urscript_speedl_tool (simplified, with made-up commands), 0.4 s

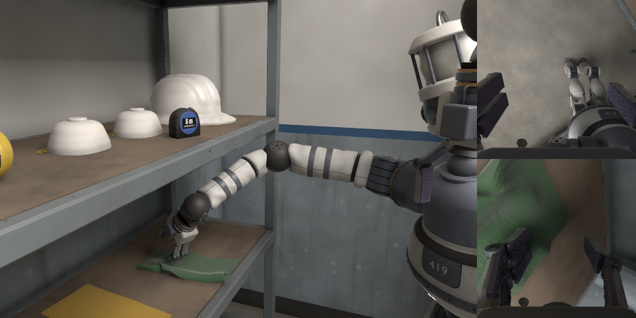R -210 517 1047, -43 73 52, -47 -68 56, 71. L 269 174 417, 0 100 0, -39 0 92, 120. Camera 1309, 0 23 97, 100 0 0

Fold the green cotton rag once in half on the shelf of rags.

right: speedl(in_tool([0.025, -0.019, -0.016, 0.00, 0.47, -0.49]), a=5)
right: rq_move(103)
left: speedl(in_tool([0.000, 0.000, 0.000, 0.00, 0.00, 0.00]), a=5)
left: rq_move(0)
